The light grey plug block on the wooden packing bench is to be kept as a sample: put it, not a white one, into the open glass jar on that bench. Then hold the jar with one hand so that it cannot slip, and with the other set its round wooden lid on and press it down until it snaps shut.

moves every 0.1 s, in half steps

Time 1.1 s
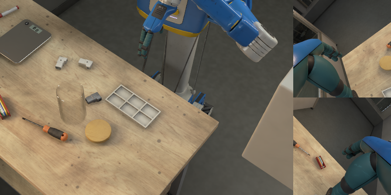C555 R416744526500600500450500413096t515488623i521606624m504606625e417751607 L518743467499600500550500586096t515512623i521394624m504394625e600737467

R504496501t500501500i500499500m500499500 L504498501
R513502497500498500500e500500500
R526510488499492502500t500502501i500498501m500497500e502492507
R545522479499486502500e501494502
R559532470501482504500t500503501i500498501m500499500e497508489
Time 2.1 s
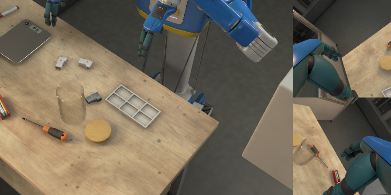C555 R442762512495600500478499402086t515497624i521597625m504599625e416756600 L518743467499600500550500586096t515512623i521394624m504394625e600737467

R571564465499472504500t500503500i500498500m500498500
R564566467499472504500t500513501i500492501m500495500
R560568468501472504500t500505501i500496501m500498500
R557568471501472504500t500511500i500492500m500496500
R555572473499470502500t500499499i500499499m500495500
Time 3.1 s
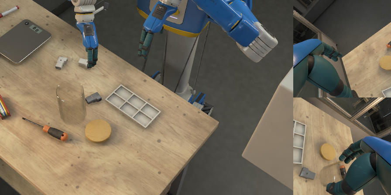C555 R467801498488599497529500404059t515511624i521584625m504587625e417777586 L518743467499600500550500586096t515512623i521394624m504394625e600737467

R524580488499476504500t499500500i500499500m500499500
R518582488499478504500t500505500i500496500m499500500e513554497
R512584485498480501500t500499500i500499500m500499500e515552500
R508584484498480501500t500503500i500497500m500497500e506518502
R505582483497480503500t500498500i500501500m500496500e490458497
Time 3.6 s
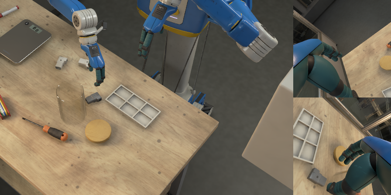C555 R470824494486599493548500412055t515512624i521581625m504585625e419788586 L518743467499600500550500586096t515512623i521394624m504394625e600737467

R500572484497484503500t500499500e484422490
R497562487499488502500e489420481
R498546491500490500500e495438478
R497534495500492500500e498458483
R499520498e502480486
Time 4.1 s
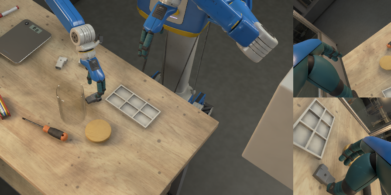C555 R469838490486599491556501417056t515511624i521582625m504583625e417772582 L518743467499600500550500586096t515512623i521394624m504394625e600737467

R502506501498498499500e499488496
R501498502e501496498
R501496502
hold
hold
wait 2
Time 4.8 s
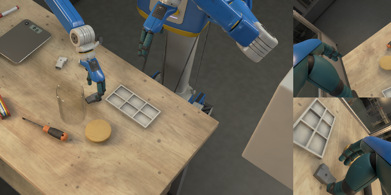C555 R469838490486599490557500418056t515511624i521582625m504583625e417770581 L518743467499600500550500586096t515512623i521394624m504394625e600737467

R503494503
hold
hold
hold
R500504500
R498514499t500501500i500499500
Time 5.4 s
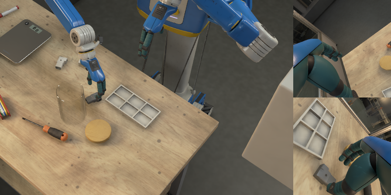C555 R470838490486599490557500418056t515511624i521582625m504583625e417770581 L518743467499600500550500586096t515512623i521394624m504394625e600737467

R496524499t500505500i500497500m500498500
R494530498t500501500i500499500m501500500e502508494
R492534498t500504500i500497500m500498500e502508492
R492534498t500501500i500499500m500499500e502508492
R494530498t500504500i500497500m500498500
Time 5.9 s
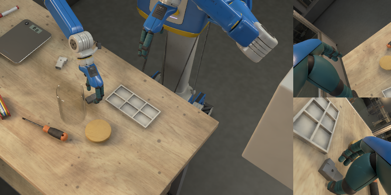C555 R468847490486599490557500418050t515515624i521579625m504581625e418773580 L518743467499600500550500586096t515512623i521394624m504394625e600738467

R496524499t500500499i500499500m500499500
R498518499t500499500i500501500m500499500
R500512500i500501500
hold
hold
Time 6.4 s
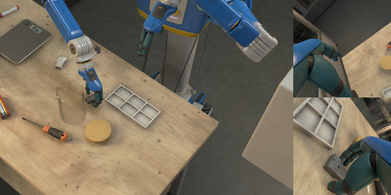C555 R467852489486599490557500418050t515515624i521579625m504580625e418775579 L518743467499600500551500586096t515512623i521394624m504394625e600737467

hold
Rt500505500i500495500m500495500
hold
Rt500505500i500495500m500495500
Rt500504500i500495500m500495500
Rt500504500i500495500m500495500
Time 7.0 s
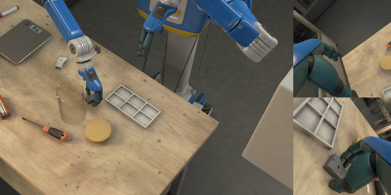C555 R467852489486599490557500418038t515520624i521573625m504573625e418775579 L518743467499600500550500586096t515512623i521394624m504394625e600737467

Rt500504500i500495500m500495500
Rt500504500i500495500m500495500
Rt500505500i500495500m500495500
Rt500502500i500498500m500495500
Rt500499500i500501500m500495500
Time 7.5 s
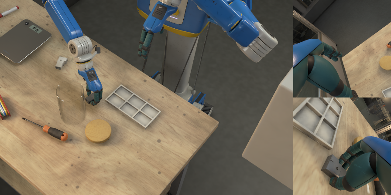C555 R467852489486599490557500418028t515524625i521567626m504566626e418775579 L518743467499600500550500586096t515512623i521394624m504394625e600737467

Rt500506499i500496499m500499499
Rt501512497i500493498m500499498
Rt501516496i500491498m500498498
Rm500496499
hold
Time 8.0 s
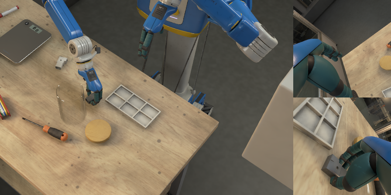C555 R467852489486599490557500418026t515526624i521567625m504566625e418775579 L518743467499600500550500586096t515512623i521394624m504394625e600737467

Rt501513497i499491497
Rm500495498
hold
hold
R505484503e501476490
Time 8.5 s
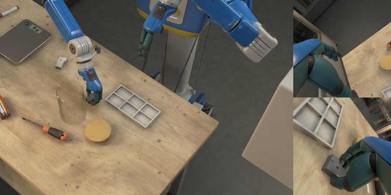C555 R467852489486599490557500418026t515525624i520567625m504566625e418775579 L518743467499600500550500586096t515512623i521394624m504394625e600737467

R507466506e498456491
R509446506e496450499
R512436509
R511426507502502501500
R509426506502506499500
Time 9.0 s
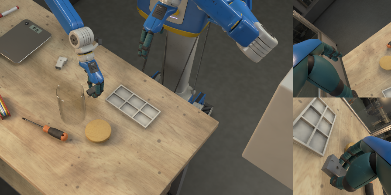C555 R469838490486599490556500417026t515525624i520567625m504566625e417764579 L518743467499600500550500586096t515512623i521394624m504394625e600737467

R503426503505514495500
R499426502508522492500
R494426500510526492500
R493430502510526492500
R495436503508526492500
